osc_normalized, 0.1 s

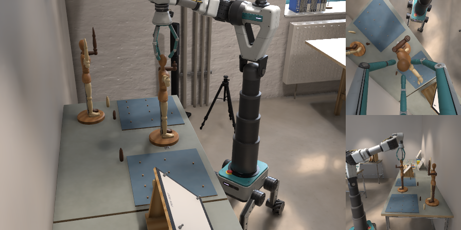R 601 -151 434, 1 0 -100, 34 94 0, 51, tips 0 -32 199, 28 16 199, -28 16 199. Base. Camera 1920 975 1050, -69 -56 -47, -63 78 0

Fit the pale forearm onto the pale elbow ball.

[-0.015, -0.026, 0.046, 0.000, 0.000, 0.000, 0.41, 0.000, 0.000, 0.000, 0.000, 0.000, 0.000, 0.000, 0.000, 0.000, 0.000, 0.000, 0.000]
